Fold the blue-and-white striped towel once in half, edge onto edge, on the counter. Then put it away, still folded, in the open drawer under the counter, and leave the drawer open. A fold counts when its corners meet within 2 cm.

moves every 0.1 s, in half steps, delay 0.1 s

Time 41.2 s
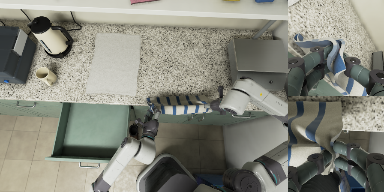C572 R588693298509598520599490504000t500487645i512504646m488505645e667658251 L513693294522545587563426522000t500509646i512493648m488494647e439702180

hold
hold
hold
hold
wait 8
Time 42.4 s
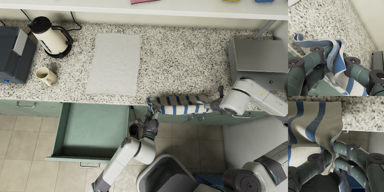C572 R588693298509598520599490504000t500487645i512504646m488505645e667658251 L513693294522545587563426522000t500509646i512493648m488494647e439702180

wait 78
R476492491503500500500 L474492495500504508500
R449488484506502500500 L446486493500506520500
R423484479506504500500 L422482492499510527500
R409480476508506500500 L409480490501512531500
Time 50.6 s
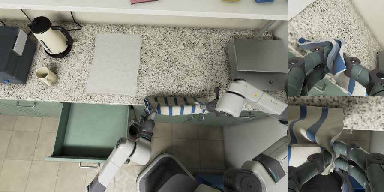C572 R581692296509597522599490503000t500487645i512504646m488505645e664658256 L506692293520547586571432520000t500509646i512493648m488495647e436699178

R405478475508504500500 L402478489501512534500
R405478472508504500500 L402478489499512535500
R409480473508506500500e396500588 L406478491499512535500
R412482476508506500500e398478571 L408480492501512534500
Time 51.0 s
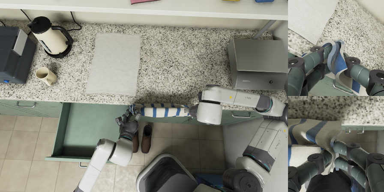C572 R557687291510595528599490498000t500487645i512504646m488505645e640660283 L482688292515553584589456512000t500509646i512493648m488495647e424688169

R410482478508504500500e398460557 L406480491501512534500
R406486482508504500500e398460549 L402488495501512534500
R399490489506504500500e392454537 L397486501499510530500
R395496494503502500500e397444526 L393494502493508524500
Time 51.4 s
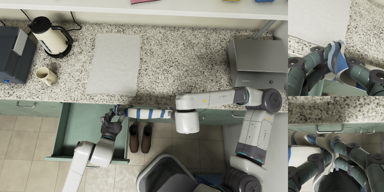C572 R539685288511594533599490495000t500487645i512504646m488505645e623653292 L464685291510555583597476504000t500509646i512493648m488495647e419683163

R394502501e403438512 L388500506490506519500e494488492
R395506508501500501500e405438503 L390504511492504514500e496492496
R394510512e402458500 L388510512492504514500e499492501
R394510515e400478498 L389510515492504514500
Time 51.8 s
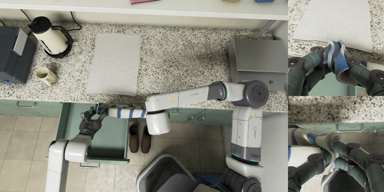C572 R512686289512593534599490494000t500487645i512504646m488505645e596638295 L437687294506562578600490500000t500509646i512493648m488495647e417679160

R393512516e398492496 L387512516490504516500
R397512518 L391514515489504514500
R397512518 L391506515492502514500
R397518518 L391516515492502514500
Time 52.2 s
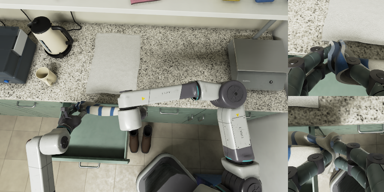C572 R491689292512594533599490494000t500487645i512504646m488504645e579637294 L416689297503568573600499497000t500509646i512493648m488495647e418676163

R396522519501500501500 L391522518490504516500
R401534522 L396532519489504517500
R420550523499500501500 L413548519490502513500
R440566522496500501500 L432564515492500509500
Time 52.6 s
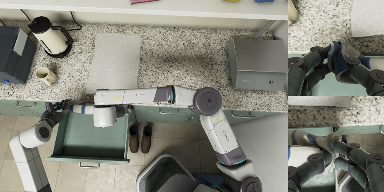C572 R468696296512594533599490494000t500487645i512504646m488504645e557640288 L393696302498573568599509494000t500509646i512493648m488495647e422672172

R462580522496500501500 L456580514493498507500
R481590517496500501500 L475588512493498504500e542516552
R492594506496500501500e482550499 L486592500494498503500e532524536
R497596494494500500500e486548497 L490594485494498503500
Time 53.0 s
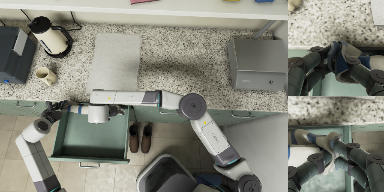C572 R459717299512595529599490494000t500487645i512504646m488504645e546652286 L384717305496577563599511493000t500509646i512493648m488495647e430675184

R497584477493500502500 L489582468490496504500
R501580462493502502500 L495578453486496503500
R502572449493502502500e489550495 L496566443483498503500
R502566443493500499500 L496562435482498502500
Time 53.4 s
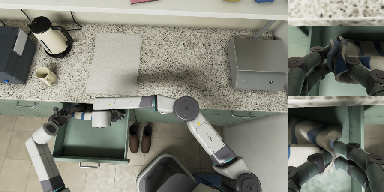C572 R457732293511596525599491494000t500487645i512504646m488504645e544658285 L382733298494582557599512493000t500509646i512493648m488495647e430680181

R502560441493500499500 L496556432484496502500
R503558436493502499500 L496554429484496502500
R504556435492502500500 L497554431482498502500
R504554441493500502500 L499550435482498502500
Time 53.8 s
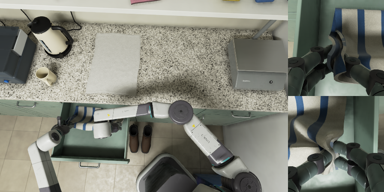C572 R456746278511598519599490493000t500487645i512504646m488504645e541667283 L381746284492588546599512494000t500509646i512493648m488495647e424686171

R506552448494500500500 L499548441484498502500
R505550449494500500500 L499546443484498502500
R505548452496500499500 L499544446484498502500
R505548452496502499500 L499544449484498502500
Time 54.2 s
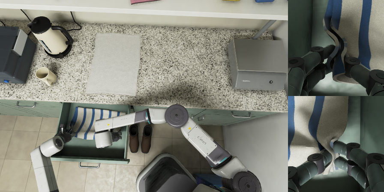C572 R455757266510598515599490494000t500487645i512504646m488504645e538673280 L381757271491593535599512494000t500509646i512493647m488495647e421689164

R505546457494502500500 L498542451484498502500
R505540463494500500500 L499536458484498502500
R507532473 L499528466487498502500
R507524479496500499500 L500522475492498500500
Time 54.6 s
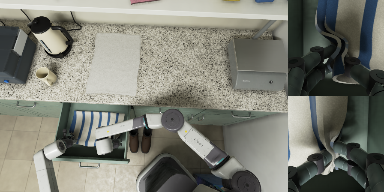C572 R455766256511599512599490494000t500487645i512504646m488504645e535679276 L380767261490596524599512494000t500509646i512493647m488495647e421691161

R507512490 L501510484
L501502493499500501500
R507502504500500500500
hold
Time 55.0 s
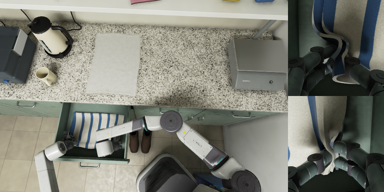C572 R455769253510599510599490494000t500487645i512504646m488504645e534681275 L380769259490597522599512494000t500509646i512493647m488495647e421692160

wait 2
Lt500475486
Rt500516492i500490494m500492495 Lt500483490i500513493m500511493
Rt500501498i500506499m500507500 Lt500500497i500497498m500495498
Rt500490500i500518500m500518501 Lt500514499i500485499m500483499
Rt500488500i500520500m500519501 Lt500517500i500482500m500480500
R507498504t500489501i500518501m500516501 Lt500516500i500483500m500481500
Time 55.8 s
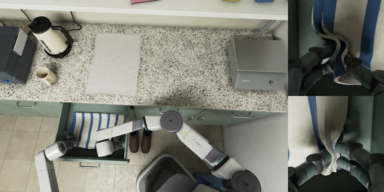C572 R455769254511599510599490494014t500482645i512513646m488514646e534682275 L379769259489597522599512494011t500515645i512487646m488487646e421692160

Rt500494501i500508501m500507501 Lt500508500i500492500m500491500
Rt500498500i500502500 Lt500502500m500498500
Lm500500501
Rt500501500i500499500 Lt500494499i500505499m500504500
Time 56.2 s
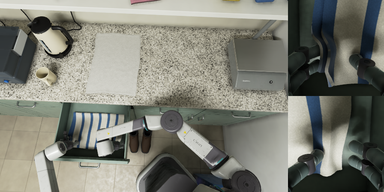C572 R455769254511599510599490494033t500474645i512524647m488524647e535682275 L380769259489597522599512494034t500526645i512475646m488475646e421692160

Lt500488497i500510498m500509498
Lt500485495i500512497m500511497
Lt500503501i500497501m500498500
Lm500494502
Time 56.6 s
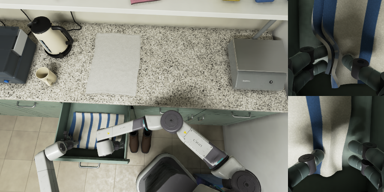C572 R455769254511599510599490494032t500475645i512524647m488524647e535682275 L380769259489597522599512494014t500515642i512484644m488483644e421692160

R503494500 L504492499m500493502
R503478500 L504476499
R503458500 L501456499
R503446500 L501444499
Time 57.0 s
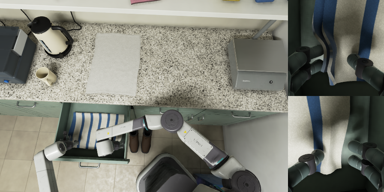C572 R455765254511599510599490494032t500475645i512524647m488524647e535679276 L380765259489597522599512494031t500524645i512477647m488476646e419690159

R504440499 L503440497
R507434498 L500432497
R510422498 L497420497
R516410498 L494410497
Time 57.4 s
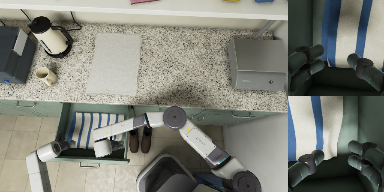C572 R456753254511599510599490494032t500475645i512524647m488524647e536675278 L379753258489597522599512494031t500524645i512476647m488476646e417686157

R520404500 L493404496
R520398500 L491396495
R518400498 L493398493
R518402498 L491400495
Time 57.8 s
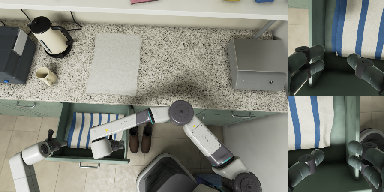C572 R460729254510599510599490494032t500475645i512524647m488524647e541662283 L376729257489597522599512494031t500524645i512476647m488476646e414676155

R518406498 L493406496
R514424500 L496424496
R511448500 L497446497
R507474498 L500472497
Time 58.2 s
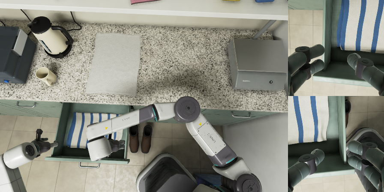C572 R462714254511599510599490494032t500475645i512524647m488524647e543656284 L375714256489597522599512494031t500524645i512476647m488476646e414670155

R503488500 L503488500
R503496500
hold
hold
hold
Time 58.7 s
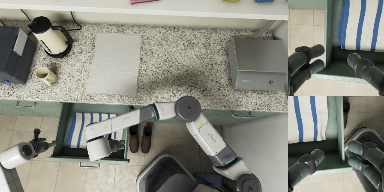C572 R463712254511599510599490494032t500475645i512524647m488524647e543654284 L375712257489597522599512494031t500524645i512476647m488476646e414668156

R504498501
R506498503 L506496500
L507496501
R504498501
hold
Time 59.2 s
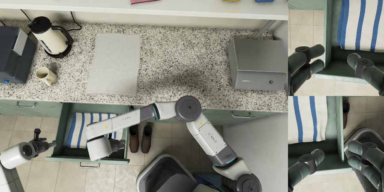C572 R463712254511599510599490494032t500475645i512524647m488524647e544654284 L375712257489597522599512494031t500524645i512476647m488476646e414668156

hold
L504502499499472499500t500497500i500503500m500503500
L504510499497444494500t500497499m500502499e510508524
L506516500497422492500t500490497i500508498m500508498
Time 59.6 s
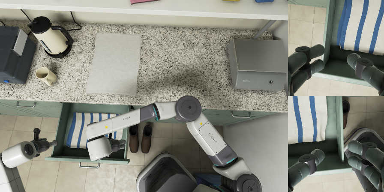C572 R463712254511599510599490494032t500475645i512524647m488524647e544654284 L375713257487597518599510514028t500523645i512478647m488478646e414669158

L506520500496406490500t500500501i500501500m500500501
L506520500496400490500t500493498i500506498m500505499
L504520499496400490500t500503502i500498501m500499501
L504520499496400490500
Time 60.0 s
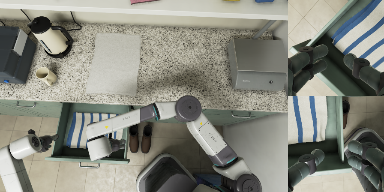C572 R463712254511599510599490494032t500475645i512524647m488524647e544654284 L375719256487599505563505577018t500517644i512483645m488481646e418669166

L504518499497400492500
L506520497500398494500
L506520497500398497500
L504520496501398499500
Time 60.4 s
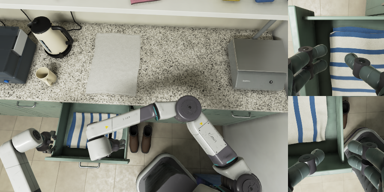C572 R463712254511599510599490494032t500475645i512524647m488524647e544654284 L376724256492600495491504600023t500521646i512480647m488480646e422669174

L506520497504400499500
L506522494504400499500
L506520494503400500500
L504520496504398499500
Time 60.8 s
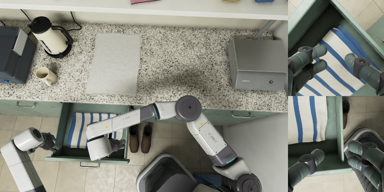C572 R463712254511599510599490494032t500475645i512524647m488524647e544654284 L376729255498600494424503565023t500521646i512480647m488480646e424670176

L506520497507400498500
L506520494510400498500
L507520493513400498500
L505520491514400500500
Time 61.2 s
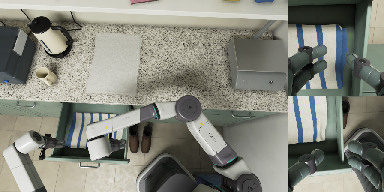C572 R463712254511599510599490494032t500475645i512524647m488524647e544654284 L377735255502600501400502494023t500521646i512480647m488480646e422675171

L505520491514400500500
L506522494516400498500e489540462
L506524497516402498500
L506532494514410500500
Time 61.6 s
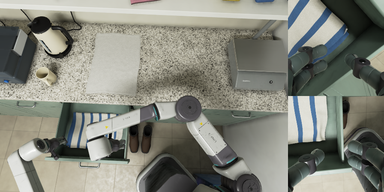C572 R463712254511599510599490494032t500475645i512524647m488524647e544654284 L377741254497599512432507427023t500521646i512480647m488480646e418684161

L501540493510428501500
L498562487506458500500
L496574487503486500500
L496566487
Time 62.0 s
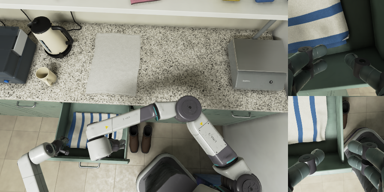C572 R463712254511599510599490494032t500475645i512524647m488524647e544654284 L376754252492598515461511409023t500521646i512480647m488480646e418690157

L500548492
L500524494
hold
hold
